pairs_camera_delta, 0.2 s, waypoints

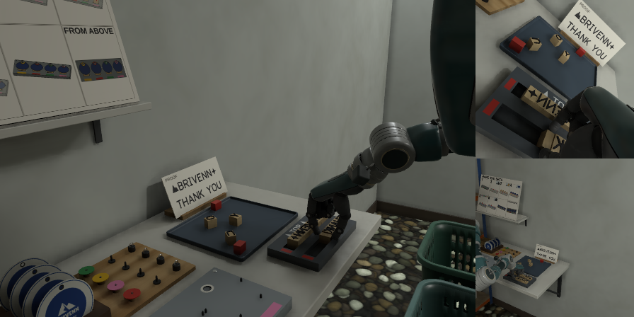R 183 150 796, 1 95 31, -81 -18 55, 14, tips 15 26 124, 16 66 126, 7 44 65, -10 41 57, -22 41 52. Base. Camera 412, -3 -96 -29

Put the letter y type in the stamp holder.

grip=+1 thumb thumb_x=+0 thumb_y=+1 thumb_z=+0 index index_x=-1 index_y=+1 index_z=+0 middle middle_x=+0 middle_y=+0 middle_z=+4 ring ring_x=+0 ring_y=+0 ring_z=+4 little little_x=+1 little_y=-2 little_z=+4 | base forward=+0 left=+0 turn_left=+0.0
